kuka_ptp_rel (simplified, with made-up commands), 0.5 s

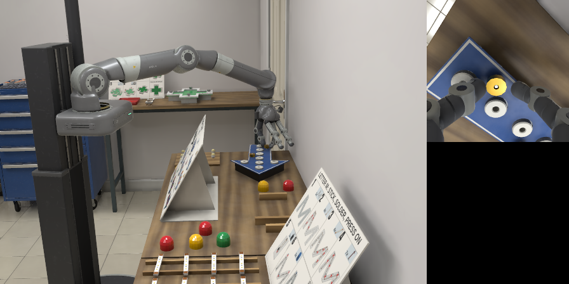R joints -42 78 -16 38 -7 78 53, 671 454 73, 2 -2 -100, 74 -67 3, 30, tips 0 -26 175, 30 124 158, 0 26 178, -30 124 158. Torso joints 861. Base. Camera 873 -1678 700, -20 94 -28, 98 20 -3

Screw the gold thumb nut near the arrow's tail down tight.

PTP_REL {A1 -0.07, A2 -0.34, A3 0.44, A4 0.76, A5 -0.30, A6 -0.89, A7 -2.64}
GRIP(30.5)
SET_thumb({thumb_x 0.0, thumb_y 2.9, thumb_z 0.0})
SET_middle({middle_x 0.0, middle_y -2.1, middle_z 0.0})
SET_ring({ring_x 0.0, ring_y 1.0, ring_z -0.8})
